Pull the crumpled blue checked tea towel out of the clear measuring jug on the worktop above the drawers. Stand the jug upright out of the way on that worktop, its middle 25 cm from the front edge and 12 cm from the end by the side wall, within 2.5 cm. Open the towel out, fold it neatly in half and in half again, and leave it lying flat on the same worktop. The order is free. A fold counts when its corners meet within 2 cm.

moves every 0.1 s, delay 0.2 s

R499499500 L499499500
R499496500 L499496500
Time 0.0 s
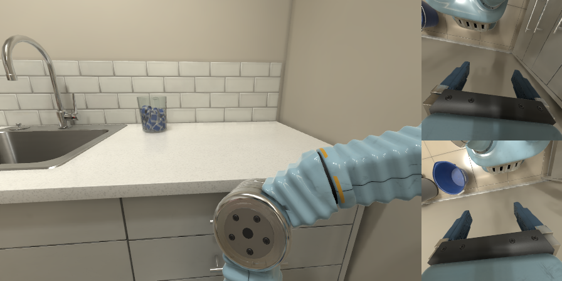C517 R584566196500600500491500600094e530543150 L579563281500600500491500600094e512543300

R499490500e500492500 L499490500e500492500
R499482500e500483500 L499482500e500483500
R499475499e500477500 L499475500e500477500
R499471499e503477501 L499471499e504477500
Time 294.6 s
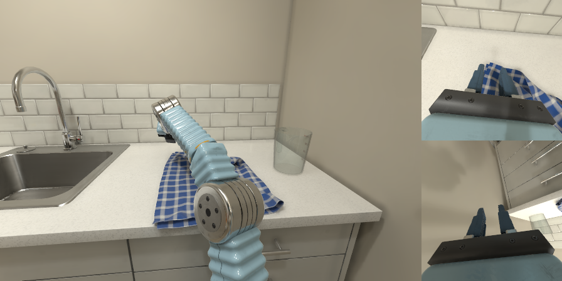C517 R578554266532576556414500550030e539541163 L460551422490560579599506508034e505550315

hold
hold
hold
hold
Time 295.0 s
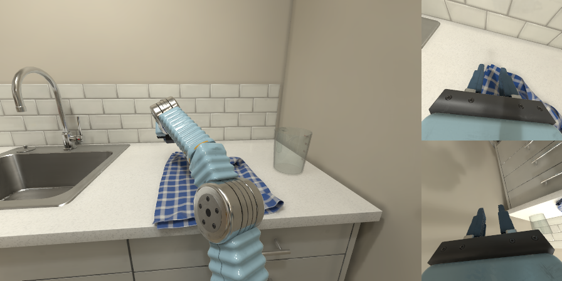C517 R578554266532576556414500550030e539541163 L459551423489559580599500514034e505550315

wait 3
L500504503501500500504
L499511509502500500500
L498520516504500501500
L496525519505500501500
L497526517504500501500
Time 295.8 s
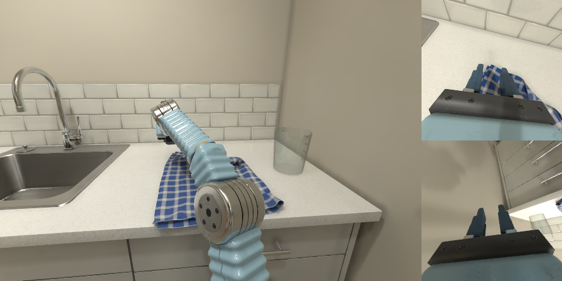C517 R578554266532576556414500550030e539541163 L459554425489557581599500514038e505550315

L498524513
L499518507501500500500
L499512503
hold
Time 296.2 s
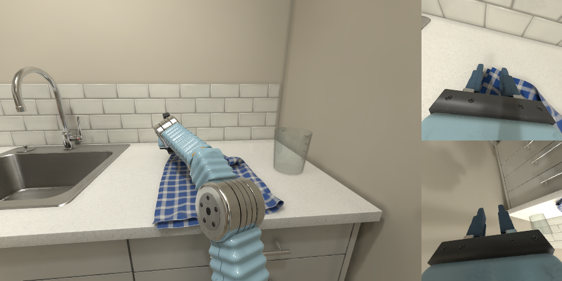C517 R578554266532576556413500550030e539541163 L458565432488554584599500514038e505550316

L500500499
hold
hold
hold
L499499500
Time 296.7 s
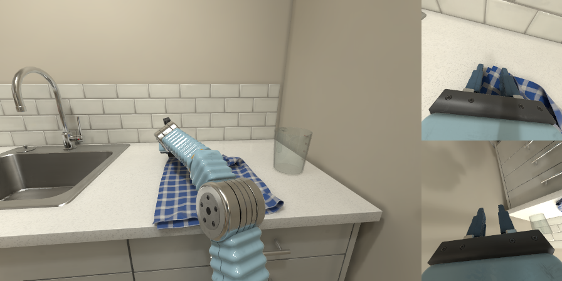C517 R578554266532576556414500550030e539541163 L458567433488553584599500514038e505550316

L499500501
L499500501
L499500502
L499500502
L499501502
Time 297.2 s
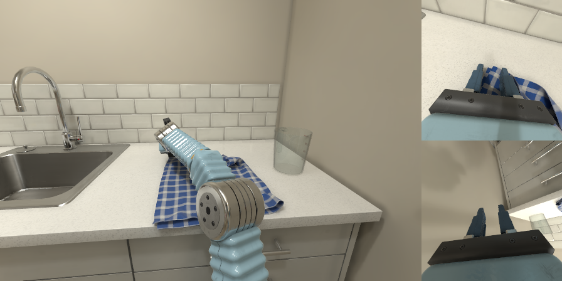C517 R578554266532576556414500550030e539541163 L458568434488553584599500514038e505551317

L500501501500500500462
L500501501
hold
hold
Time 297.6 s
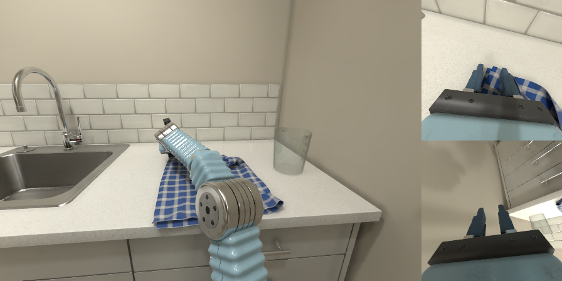C517 R578554266532576556414500550030e539541163 L458568434488553584599500514025e505551318

L499501500
hold
L499502501
hold
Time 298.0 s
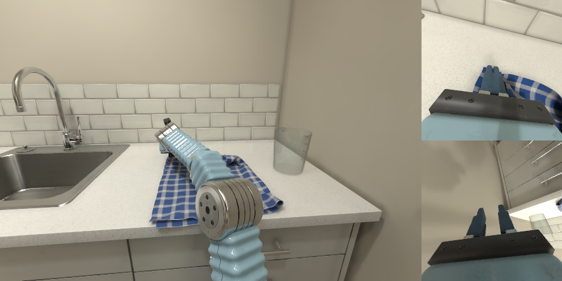C517 R578554266532576556414500550030e539541163 L458568435488553584599500514002e505551318

hold
hold
L499502501
hold
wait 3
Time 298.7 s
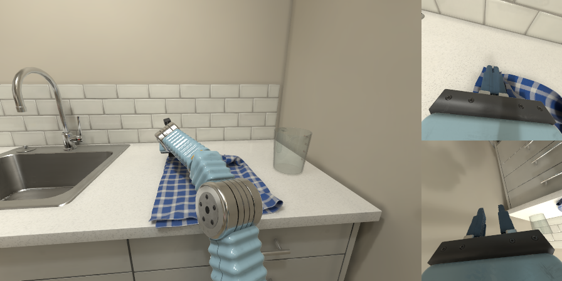C517 R578554266532576556414500550030e539541163 L458568435488553584599500514002e505552318

L499498498499500502500
L500493496497500505500
L500484491495501510500
L500474487493502514500
L500469484492503516500
L500469485491503517500
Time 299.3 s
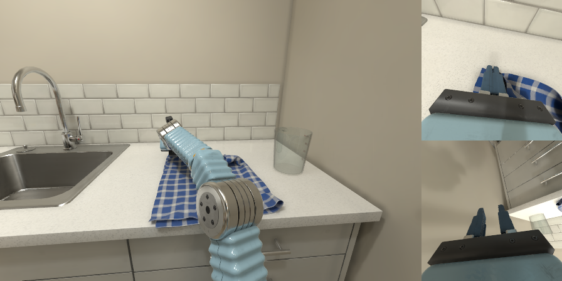C517 R578554266532576556413500550030e539541163 L458564433484556582599510512002e505551317

L500470484491504517500
L500473483492505517500
L501475482493508516500
L502477482494510516500
